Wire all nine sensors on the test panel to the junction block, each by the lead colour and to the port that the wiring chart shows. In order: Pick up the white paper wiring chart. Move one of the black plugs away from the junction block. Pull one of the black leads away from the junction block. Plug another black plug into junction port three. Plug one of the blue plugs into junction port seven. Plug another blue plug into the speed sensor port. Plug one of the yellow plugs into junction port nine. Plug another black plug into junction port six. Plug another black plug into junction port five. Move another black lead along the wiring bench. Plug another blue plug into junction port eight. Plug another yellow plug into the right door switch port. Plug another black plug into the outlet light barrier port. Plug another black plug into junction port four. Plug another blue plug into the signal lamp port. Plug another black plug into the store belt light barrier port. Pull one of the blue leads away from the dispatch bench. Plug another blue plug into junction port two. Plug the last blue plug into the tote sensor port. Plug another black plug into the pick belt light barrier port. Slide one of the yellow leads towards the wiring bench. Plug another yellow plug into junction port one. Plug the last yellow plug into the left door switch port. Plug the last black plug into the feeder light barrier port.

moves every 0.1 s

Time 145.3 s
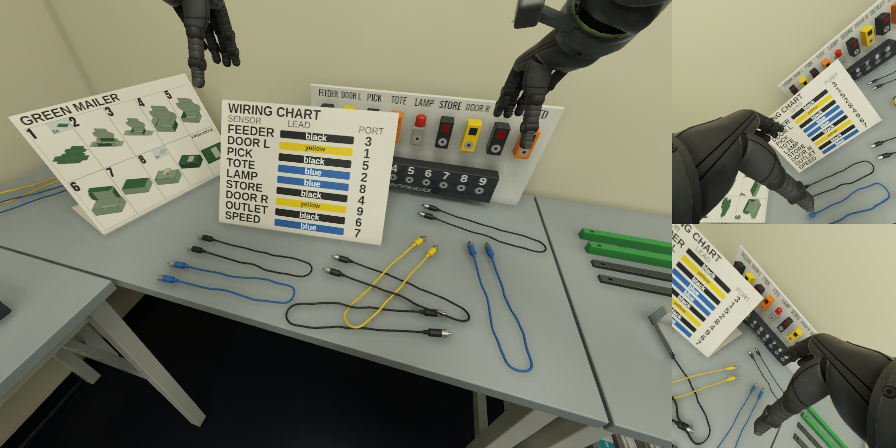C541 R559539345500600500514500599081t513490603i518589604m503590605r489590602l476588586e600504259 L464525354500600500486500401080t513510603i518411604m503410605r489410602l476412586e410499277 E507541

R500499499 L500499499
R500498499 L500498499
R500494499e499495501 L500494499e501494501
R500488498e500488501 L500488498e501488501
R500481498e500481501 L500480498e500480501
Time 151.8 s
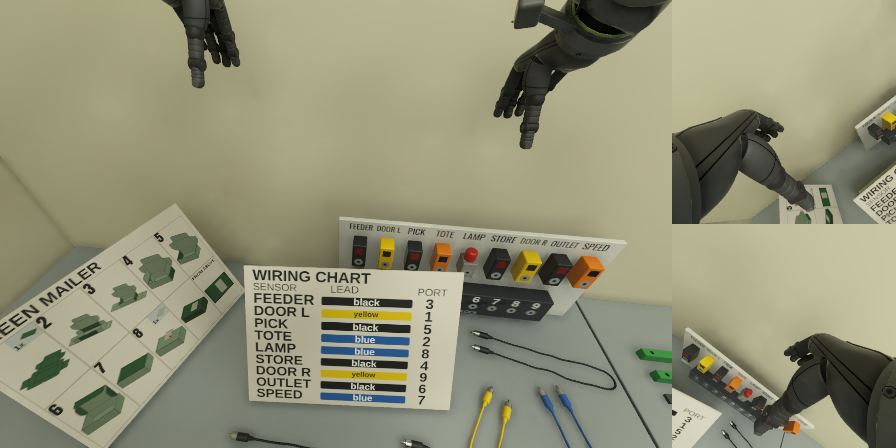C541 R559539345500600500514500599081t513490603i518589604m503590605r489590602l476588586e600504259 L464525354500600500486500401080t513510603i518411604m503410605r489410602l476412586e410499276 E507541

E486518
E469540
E457555
E460551
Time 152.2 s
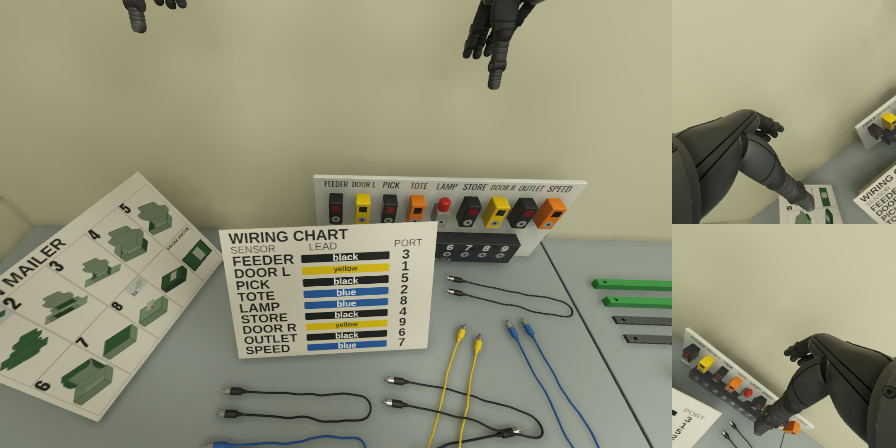C550 R545536353500600500502500600081t513490603i518589604m503590605r489590602l476588586e595501273 L449521350500600500498500400080t513510603i518411604m503410605r489410602l476412586e405496267 E500550

hold
hold
hold
hold
hold
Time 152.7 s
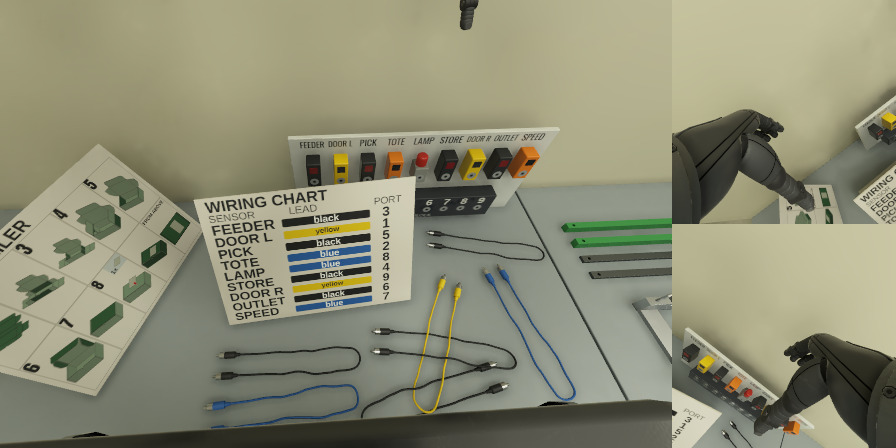C555 R537535356500600500496500600081t513490603i518589604m503590605r489590602l476588586e592499280 L441520348500600500505500400080t513510603i518411604m503410605r489410602l476412586e403494262 E497554

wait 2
Lm500501500
Li498500500m500513500r500507501l500501501
Li497500500m500540488r500532497l501517506
Li496500500m501546471r501553476l505544499
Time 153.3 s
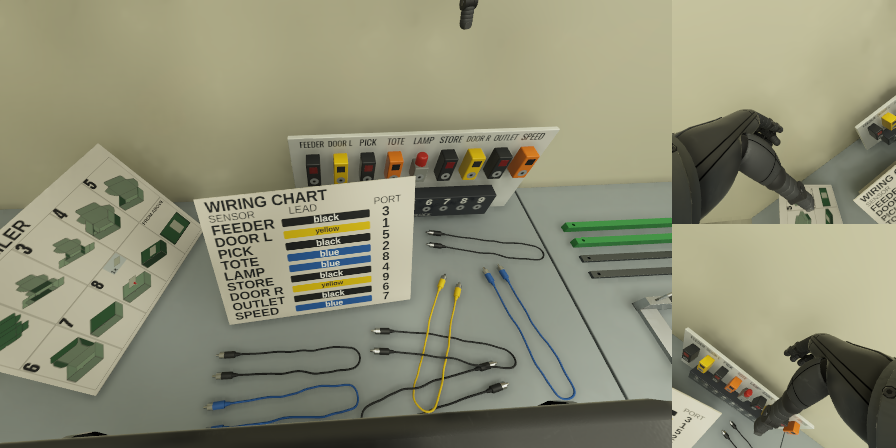C555 R537535356500600500496500600081t513490603i518589604m503590605r489590602l476588586e592499280 L441520348500600500505500400073t513510603i515411604m503439600r490431602l477423590e403494262 E497554

Li497500500m502535461r502546460l506553476
Lm502515469r501523459l504535460
Lr501504476l501512468
Lr500500493l500500485
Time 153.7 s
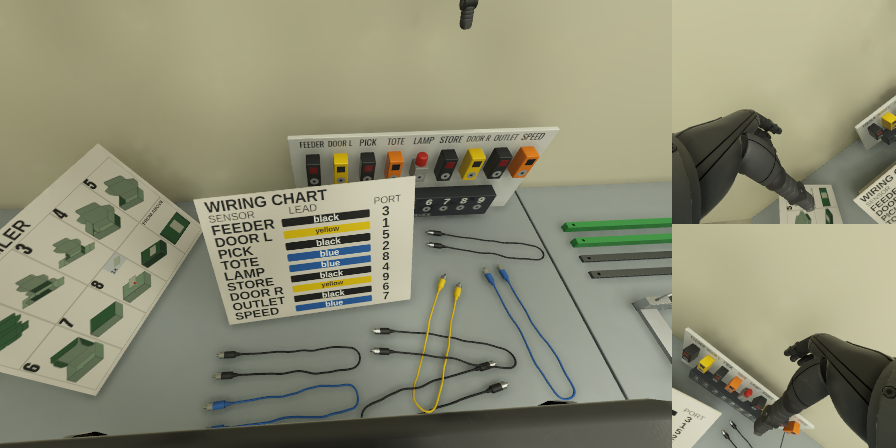C555 R537535356500600500496500600081t513490603i518589604m503590605r489590602l476588586e592499280 L441520348500600500505500400060t513511603i513412604m505463563r491466558l482468554e403494262 E497554

Lr500500498l501500498
R496504498499500500500t500505501i500495501m500494500r500495500l500496502 L499503499500503499500t500495501i500505501r500500498l501499497
R489513498497499500500t500511501i500489501m500489500r500489500l500492504 L496510500500507498500t500489501i500511501e486515506
R478525498494499500500t500511501i500487501m500488500r500488500l500492504 L490520501499514496500t500488501i500512501e475527508
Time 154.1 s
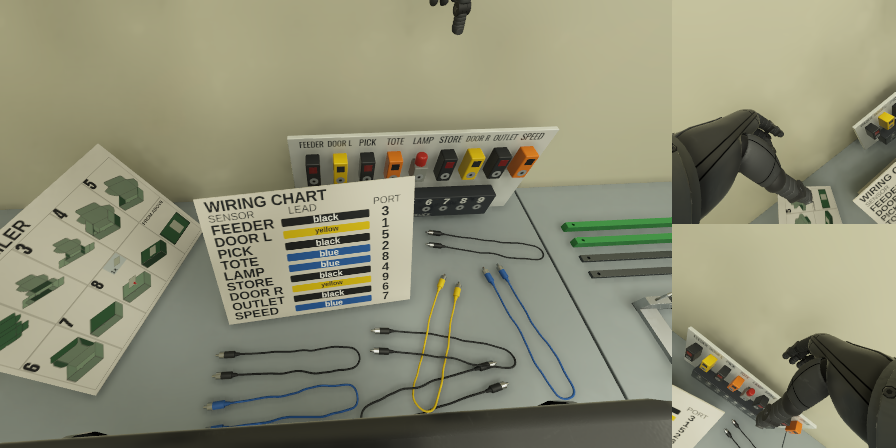C554 R535537356500600498495502600071t513497605i518580606m503582605r490582602l476582589e591500281 L440522348501600500500500400048t513503605i513421606m505463563r491466556l482467550e401496263 E497554

R468537498491498499500t500512500i500489500m500488500r500488500l500494503 L484530503499521493500t500487500i500509499e468536508
R460546498489498499500t500511500i500490500m500488500r500489500l501492502 L480538504499526492500t500488500i500509499
R456551497488498499500t500509500i500496500m500498500r500494500l501493502 L479543503499529492500t500488500i500511500
R456552496488498499500t500501500i500500499m500499500r500499500l500498501 L479546500499530493500t500488500i500513500
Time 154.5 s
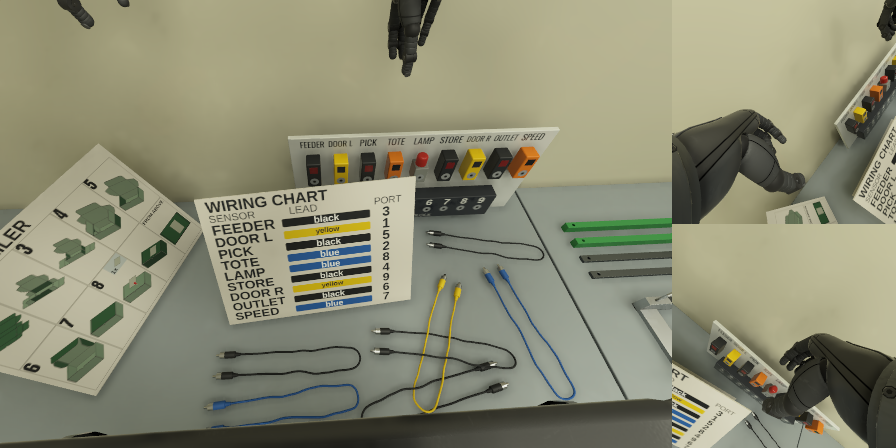C555 R522553355502599485493515599049t513509605i518570606m503572605r490571602l477574592e584501289 L435535349509600496470499405027t513488605i513433605m505463563r491466556l482467550e391509264 E497554

R457552495487498499500t500502500i500499500m500499500r500498500l500498500e462515530 L480549497499531495500t500490500i500511500
R458552494487498499500t501515498i500491499m500493499l500496500e460518530 L480551493499531497500t500492500i500505500
R458552494488497499500t500501500i500497500m500498500l500499500e459522529 L479553490500531500500t500498500i500503500
R458553495488497499500t500506500i500496500m500497500l500499500e458526529 L479556486502530502500t500501500i500501500
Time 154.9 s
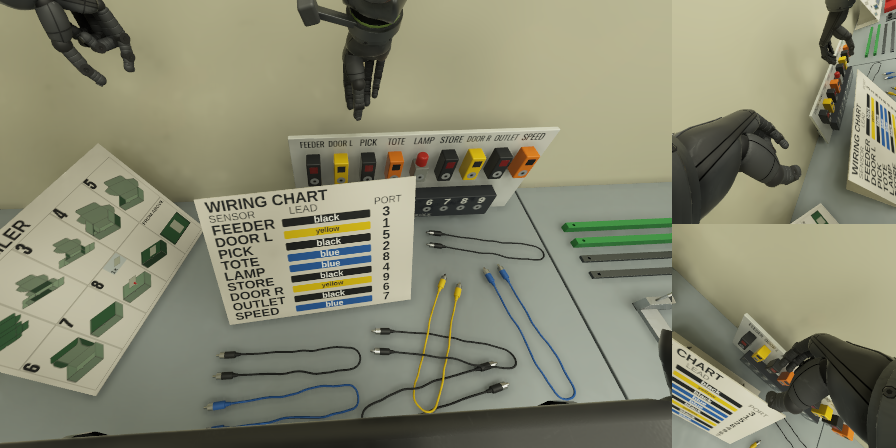C555 R507571354504595470491530595039t513515604i518566605m503568605r490569602l477572592e571507299 L428553347510599492438500422015t513480605i513441605m505463563r491466556l482467550e383522265 E497554

R457553496488498500500t499494500i500503500m500501500e457531527 L479557482505529504500t500494498i500508498m500500499r500500499
R458552496488498500500t500496500i500502500e455534525 L480558478507527506500t500498500i500501500m499500500r501500500
R458552495488498499500 L480556473510525508500t500494499i500505499m500500499r500500499
R463546495490498499500 L481555469513523509500t500502501i500497501m500500501r500500501
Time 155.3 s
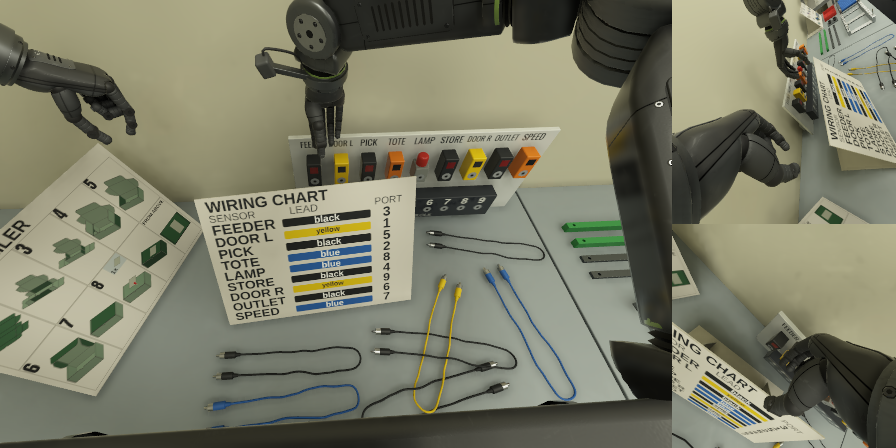C555 R494586353506590458489543590044t513511604i518568605m503568605r490569602l477570592e556518308 L421570342502600498419501442011t513477604i513445605m505463562r492466555l482467550e378534260 E497554

R470538495492498499500 L482554466515520509500
R480525496495499500500 L483553463518518510500i499497501
R490513497 L484552460520515510500t500501500
L484551457522513510500
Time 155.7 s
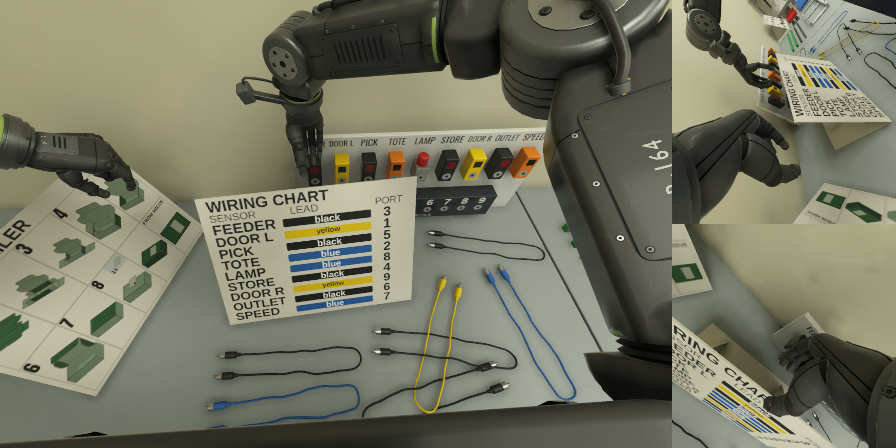C555 R486597351507586450488550586045t513511604i518568605m503569605r490569602l477570592e547527311 L414589331493598519408501462014t513479605i513442606m505463563r492466556l482467550e372546245 E497554

L484550455524511509500
L485548454526510509500r500500499e506542427
L486547454527508508500e514538425
L489542458525507507500e519532432
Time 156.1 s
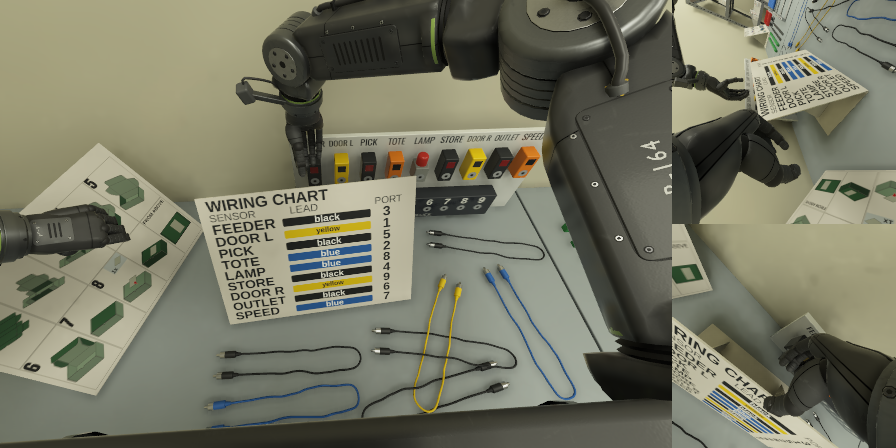C555 R485597352507587450488550586045t513511604i518568605m503569605r490569602l477570592e547527312 L407608315487585552403501474013t513479604i512442606m505463563r492466555l482467550e373560221 E497554

L491534465520505506500e520523445
R502500500 L494522476514503505500e516516464
L497511488e508507482
hold
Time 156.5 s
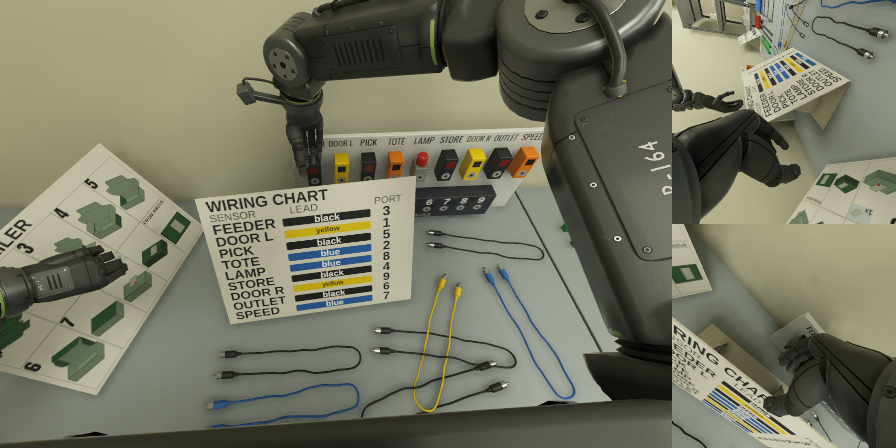C554 R485597352507587451488550586045t513511604i518568605m503569605r490569602l477570592e546527312 L405615309485574565403500478013t513479604i512442606m505463563r492466555l482467550e378566205 E497554

hold
hold
hold
hold
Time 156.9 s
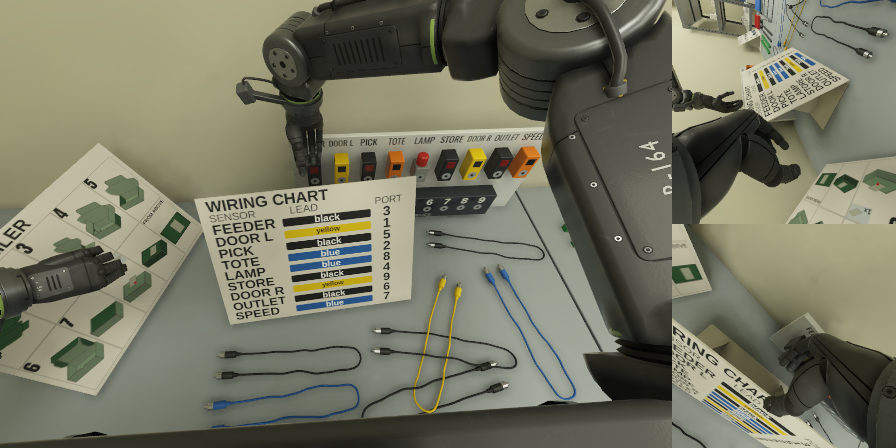C555 R485597352507587451488550586045t513511604i518568605m503569605r490569602l477570592e547527312 L405615308485575565403500478013t513479604i512442606m505463563r492466555l482467550e378566205 E497554

hold
R502499498 L502499498
R503499498 L502498498
hold
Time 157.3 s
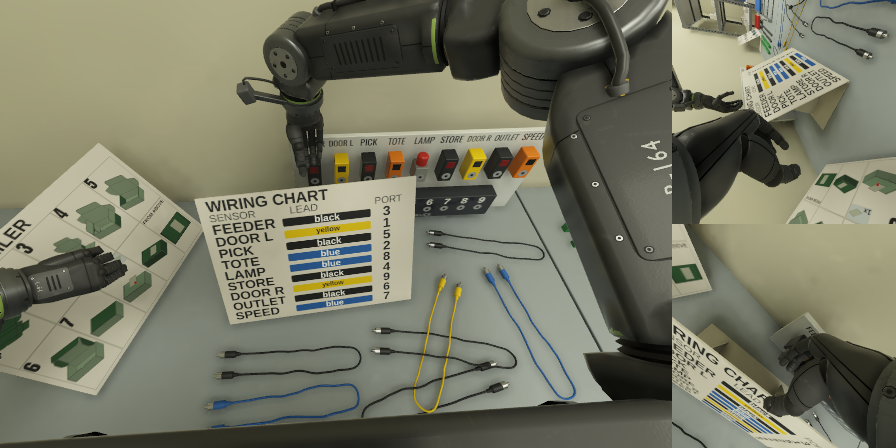C555 R486597352507587451488550586045t513511604i518568605m503569605r490569602l477570592e547527312 L405615308485575565403500478013t513479604i512442606m505463563r492466555l482467550e378566205 E497554

hold
hold
R502507494
R503515489
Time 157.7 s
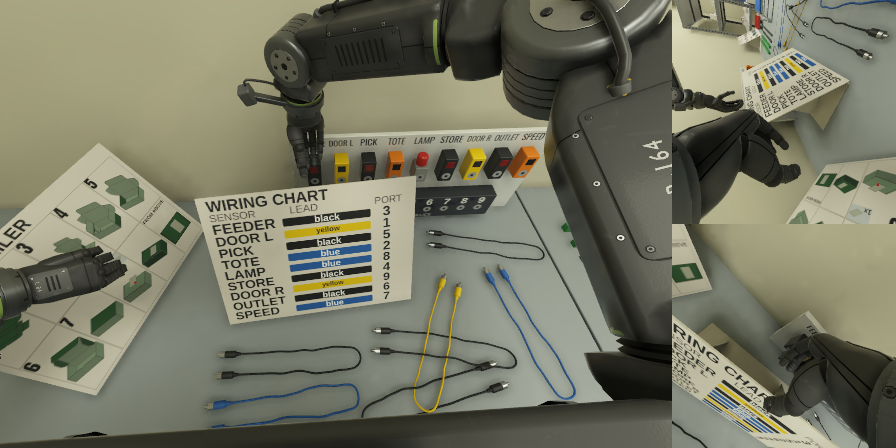C554 R486598351507587451488550586045t513511604i518568605m503569605r490569602l477570592e547527312 L405615308485575565403500478013t513479604i512442606m505463563r492466555l482467550e378566205 E497554

R504523485e506512505
R504526483e507514505
R503526483e509517505
R503523485e507517505
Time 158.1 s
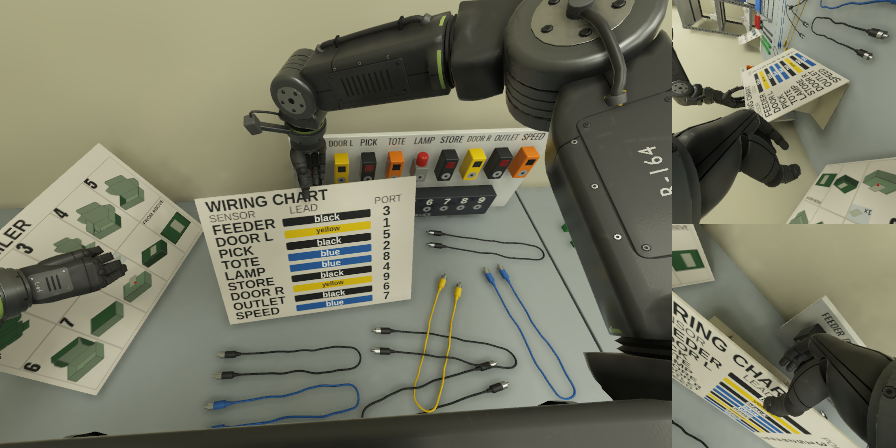C554 R487607346507587451488550586045t513511604i518568605m503569605r490569602l477570592e550531313 L405615308485575565402500478013t513479604i512442606m505463563r492466555l482467550e378566205 E497554

R502515489e505514504
R502507494e502508502
hold
hold
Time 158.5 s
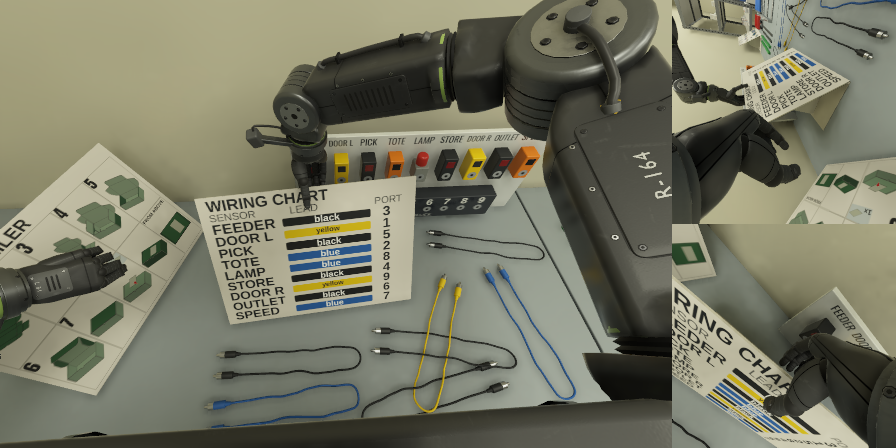C554 R487610344507587451488550586045t513511604i518568605m503569605r490569602l477570592e552534314 L405615308485575565403500478013t513479604i512442606m505463563r492466555l482467550e378566205 E497554

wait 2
Rt500505500i500495500m500495500r500495500l500496500
hold
Rt500505500i500495500r500495500l500496500
Rt500504500i500496500m500496500r500495500l500496500
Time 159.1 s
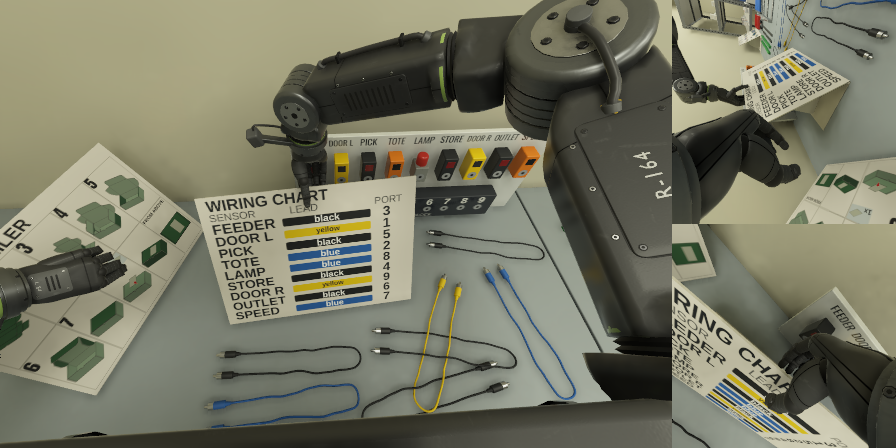C554 R487610344507587451488550586036t513515604i518563605m503564605r490564602l477567592e552534314 L405615308485575565403500478013t513479604i512442606m505463563r492466555l482467550e378566205 E497554

Rt500504500i500496500m500496500r500495500l500496500
Rt500504500i500496500m500496500r500495500l500496500
Rt500504500i500496500m500496500r500495500l500496500
Rt500504500i500496500m500496500r500495500l500496500
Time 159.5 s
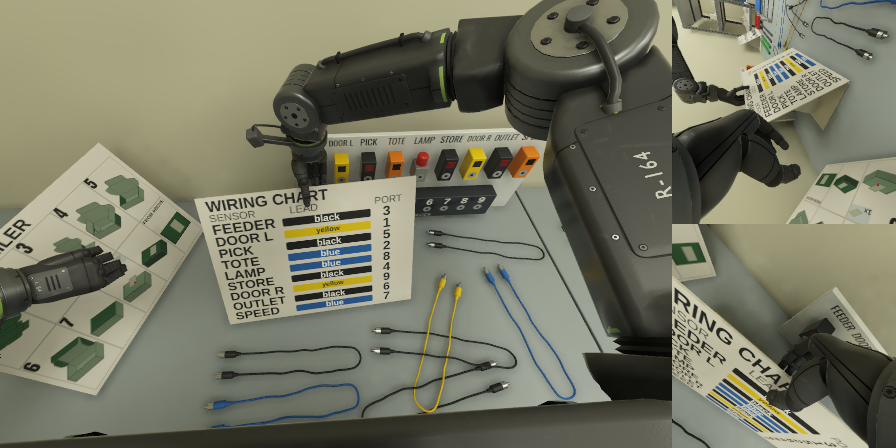C554 R487610344507587451488550586027t513519605i518558605m503559605r490558602l477562592e552534314 L405615308485575565403500478013t513479604i512442606m505463563r492466555l482467550e378566205 E497554

Rt500504500i500496500m500496500r500495500l500496500
Rt500504500i500496500m500496500r500495500l500495500
Rt500504500i500496500m500496500r500495500l500495500
Rt500504500i500496500m500496500r500494500l500495500
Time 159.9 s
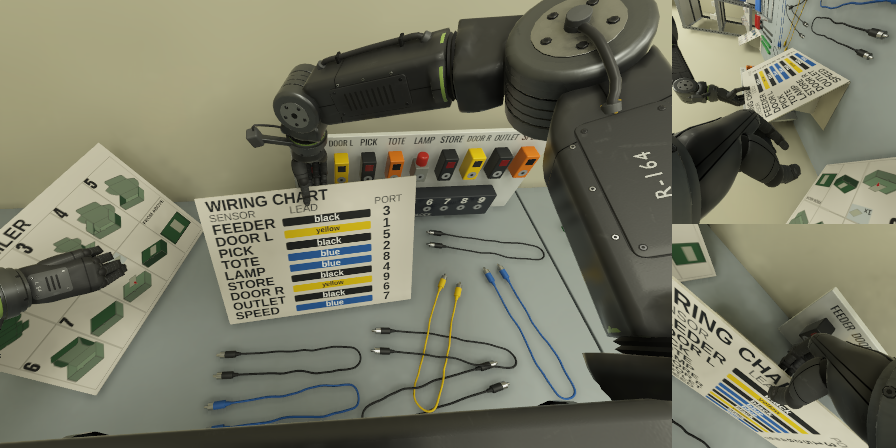C554 R487610344507587451488550586017t513524605i518554605m503554605r490552602l477556592e552534314 L405615308485575565403500478013t513479604i512442606m505463563r492466555l482467550e378566205 E497554

Rt499505500i500496500m500496500r500494500l500494500
Rt499505500i500496500m500496500r500494500l500494500
Rt500505500i500495500m500496500r500494500l500494500
Rt500505500i500495500m500496500l500494500
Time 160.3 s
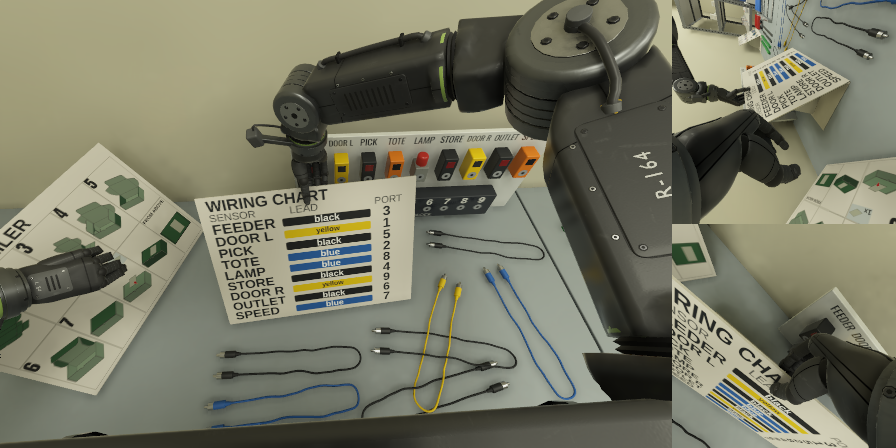C554 R487610344507587451488550586008t512529605i518549605m503549605r490545603l477549592e552534314 L405615308485575565403500478013t513479604i512442606m505463563r492466555l482467550e378566205 E497554

Rt500500499i500495500m500495500l500495500
Rt500499499i500495500m500495500
Rm500495500
Rt501509497i500497498m500500499r500498499l500498500
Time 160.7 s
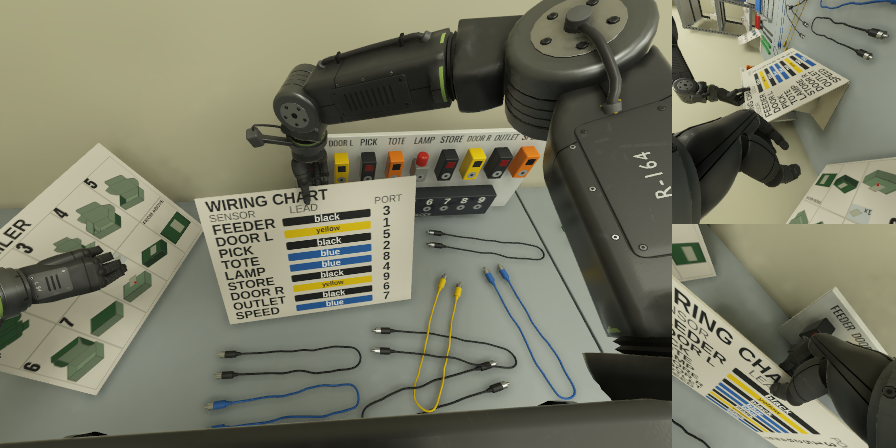C554 R487610344507587451488550586003t512528604i518544606m503544605r489543603l476544592e552534314 L405615308485575565403500478013t513479604i512442606m505463563r492466555l482467550e378566205 E497554

Rt503524491i499491495m500497497r500497498
Rt505534483i499485491m500494496r501495498
Rt505534481i498482490m501493496r501494497
Rm501493496l501497499
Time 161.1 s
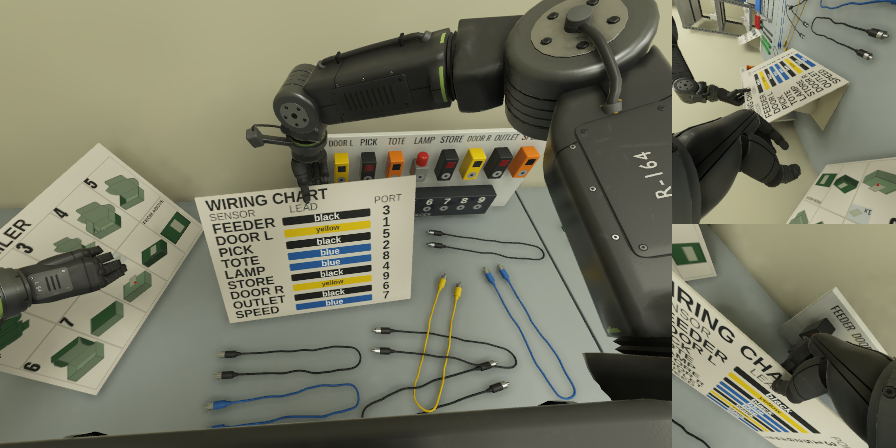C554 R487610344507587451488550586000t513533604i517542604m503543604r489543603l476543592e552534314 L405615308485575565403500478013t513479604i512442606m505463563r492466555l482467550e378566205 E497554

Rr502493496
hold
R501500500
Rr500495497
hold
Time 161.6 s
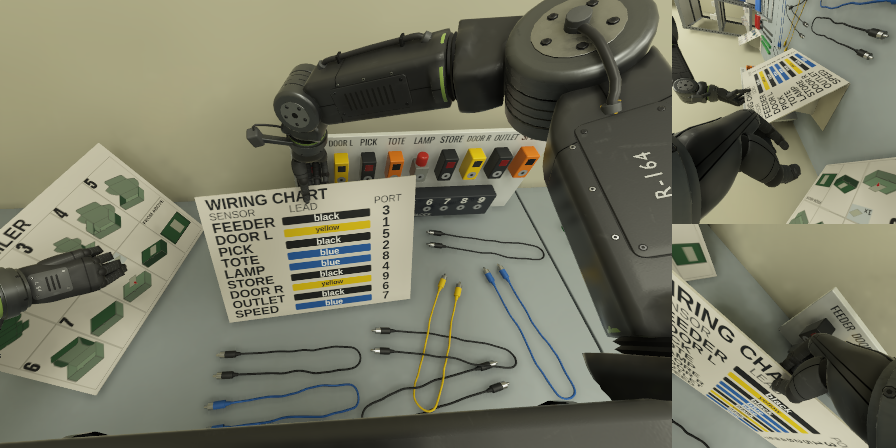C554 R487610345507587451487550586000t513533604i518542604m504543604r490542602l476542592e552534314 L405615308485575565403500478013t513479604i512442606m505463563r492466555l482467550e378566205 E497554

hold
R501492499
R501483499
R501474499
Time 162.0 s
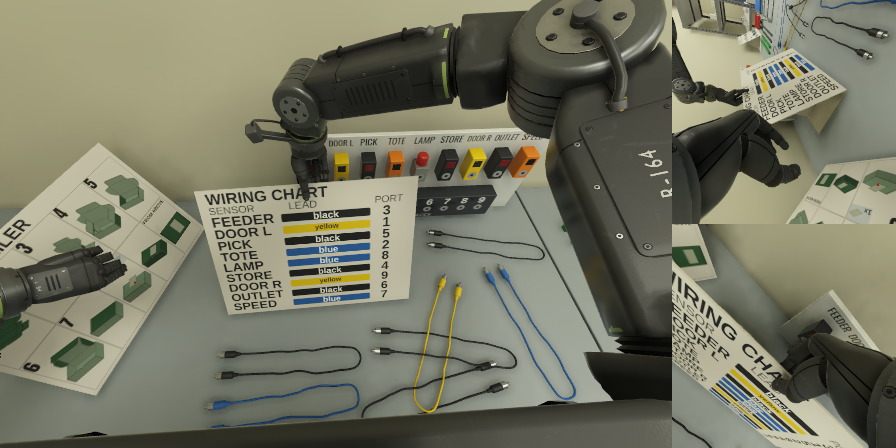C555 R487607344507587451488550586000t513533604i518543605m504543604r489542601l477541592e552533314 L405615308485575565403500478013t513479604i512442606m505463563r492466555l482467550e378566204 E497554

R503470497
R507469491500499500500
R514469485501498501500
R526471474502496502500e534474489
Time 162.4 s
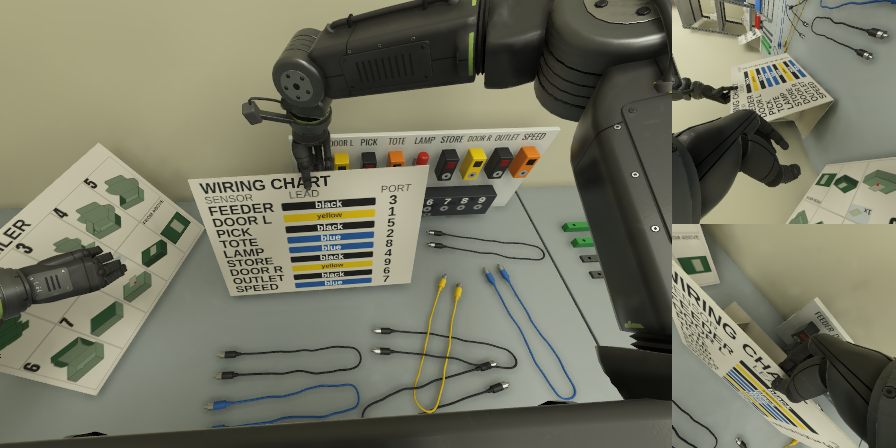C555 R490597342507587452486549586000t514533604i518543605m504543603r489541601l477540591e556527312 L405615308485575565403500478013t513479604i512442606m505463563r492466555l482467550e379566204 E497554

R538473465503495503500e548472484
R547474459504494504500e558473479
R553475458504493504500e564479474 L502499498
R556475461505492504500t503532481i498480489r501497499l500501500e567484468
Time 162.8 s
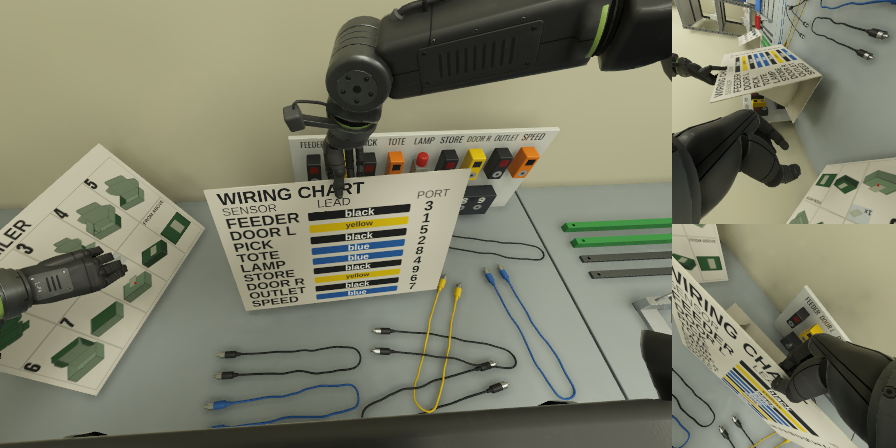C554 R504589329506590458478543588000t514533604i518543605m504543603r489541601l477540591e574518305 L405615308485575565402500478013t513479604i512442606m505463563r492466555l482467550e378566205 E497554

R559477464506492504500e569492463
R561478468507492504500e571500457
R563479472507493504500e571508451
R565481476508493504500e570518445
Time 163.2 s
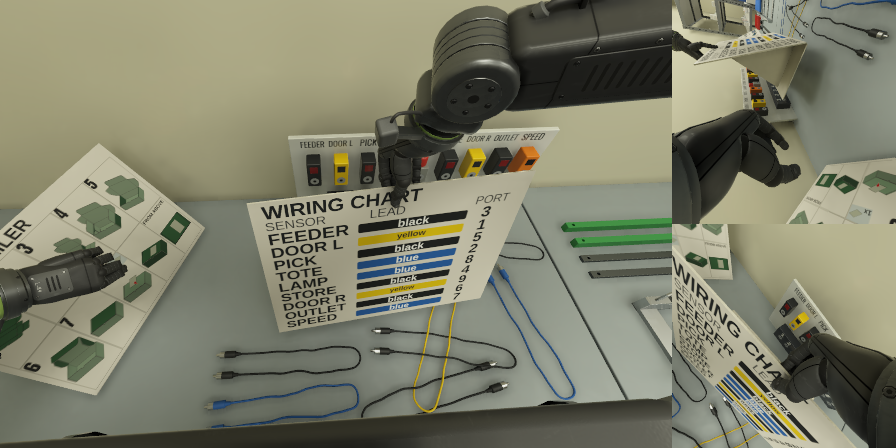C554 R525582319504594467468533589000t514534604i517544605m504543603r490541601l477541591e598517291 L405615308485575565402500478013t513479604i512442606m505463563r492466555l482467550e378566205 E497554

R566482478508494504500e567528439
R567484481508495504500e562539434
R568485484508496504500e554549431
R568487486508496503500
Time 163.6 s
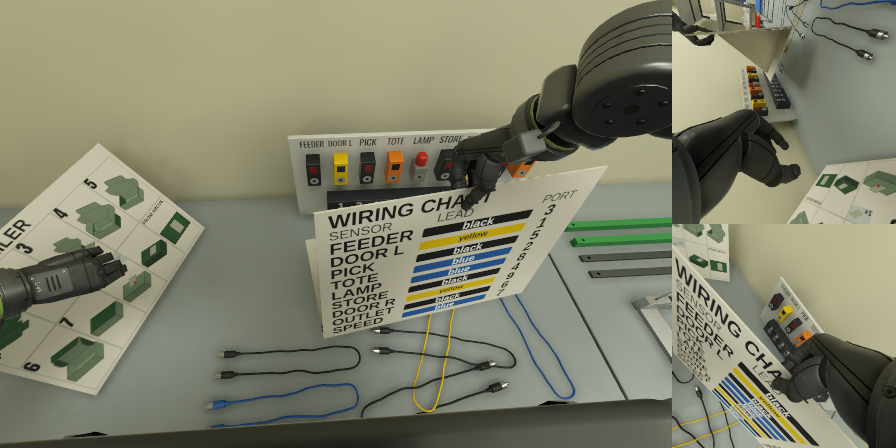C554 R544577314501597476462523590000t514534603i517544605m504543603r490541601l477541591e620529269 L404615308485575565402500478013t513479604i512442606m505463563r492466555l482467550e378566205 E497554

R568488488507497502500t502531481i499479488l500499500
R565489490507499502500
R561490492506500502500
R561491493506501501500e506540451
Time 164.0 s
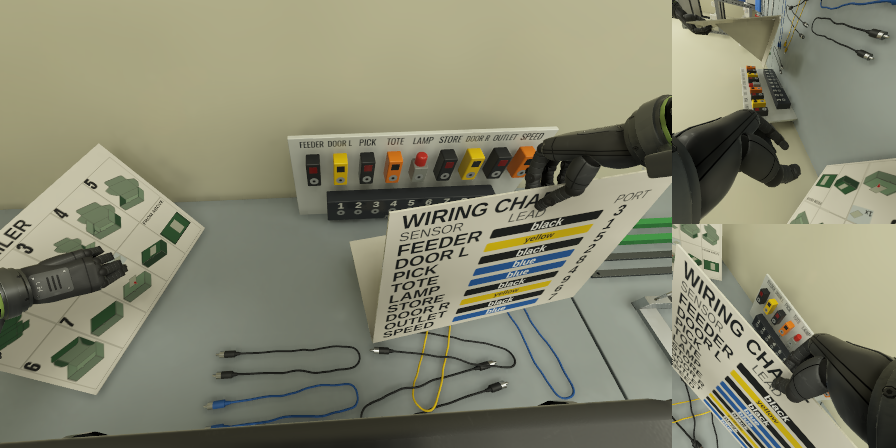C554 R568573311497599486460512591000t514534603i517544605m504543603r490540601l477540591e629550248 L404615308485575565402500478013t513479604i512442606m505463563r492466555l482467550e377566205 E497554

R565491494506503500500e502524449
R569492494505504500500e499512449
R571492494505506500500t501530482i499477487r500498499l500501500e497505451
R571492494505507499500e495497459
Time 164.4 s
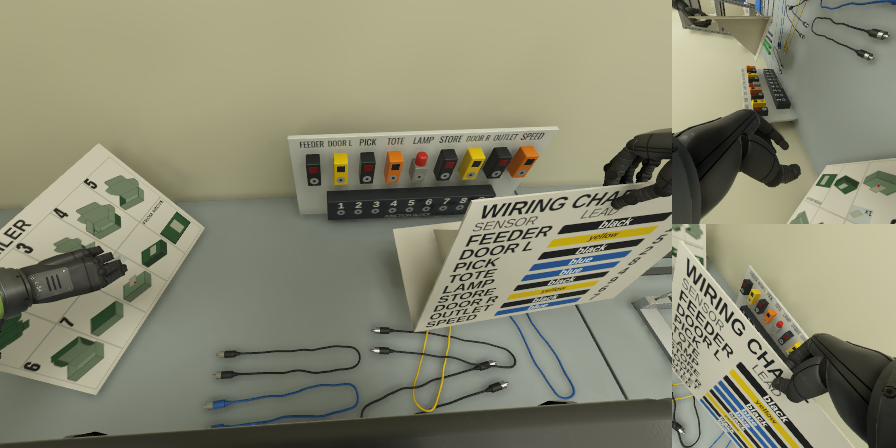C554 R591571309495600492464505593000t514535603i517544605m504543604r490541601l477540591e628557231 L404615308485575565402500478013t513479604i512442606m505463563r492466555l482467550e377566205 E497554

R571493495504509499500e495492462
R571493496503511498500e495485470
R571494496502512498500e495480474 Le500500500
R570494496502514498500e495476479 Le500500499
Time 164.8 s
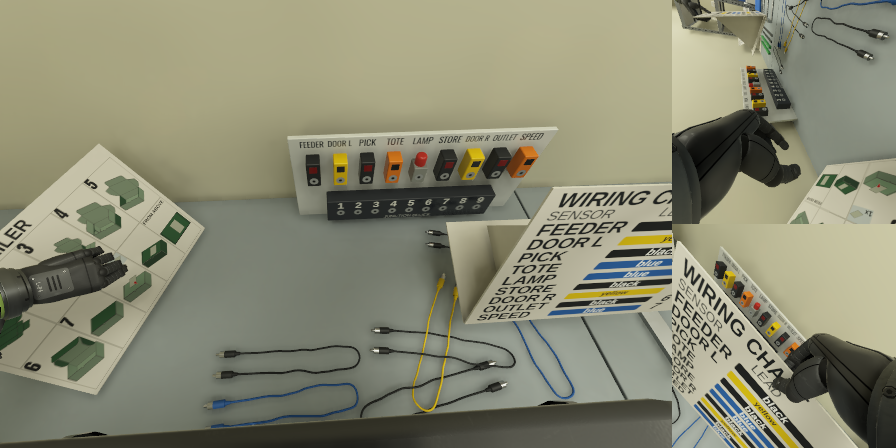C554 R614569308496600496476502597000t513535603i517544605m504543604r489541601l477541591e626553220 L404615308485575565402500478013t513479604i512442606m505463563r492466555l482467550e377566205 E497554

R570494495501516498500e495473485
R570494495500517497500e495470488
R569495494498519497500e496466496
R566495494497519497500e497473500
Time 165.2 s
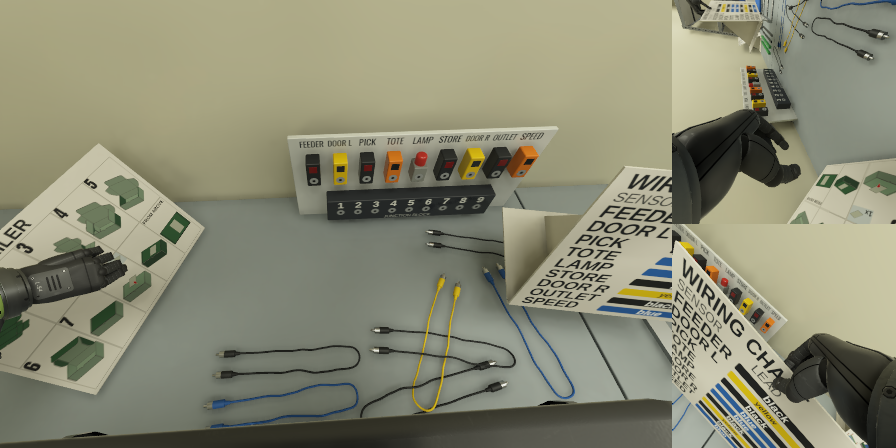C554 R638568306496600496495504600000t513535603i517544605m504543604r489541601l477541591e625544216 L404615308485575565403500478013t513479604i512442606m505463563r492466555l482467550e377566205 E497554

R562495493496520498500e498476505
R558496494496520498500e500480511
R554497493495520499500e501483514
R550497493495520499500e501483516
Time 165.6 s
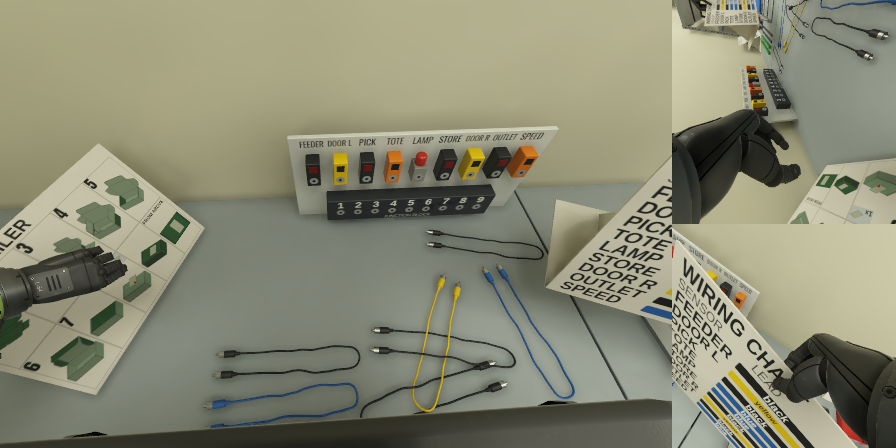C554 R657567304496600492518509598000t513535603i517544605m504543604r489541601l477541591e625537219 L404615308485575565403500478013t513479604i512442606m505463563r492466555l482467550e377566205 E497554

R547497492494520500500t500530483r501497499l500499500e501485518
R545497492494520500500e500483520
R543497492494519500500e500483523
R537497493495517500500e500486522
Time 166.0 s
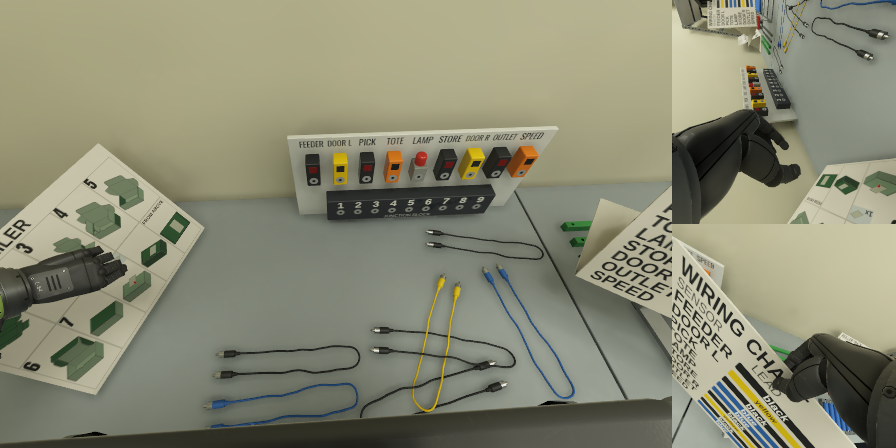C554 R670566301492599487537515592000t513534603i517544605m504543604r490541602l477541592e625531225 L404615308485575565403500478013t513479604i512442606m505463563r492466555l482467550e377566205 E497554

R529498495496514500500e500489520
R518499496497509500500e500493514
R509499497
R503498498
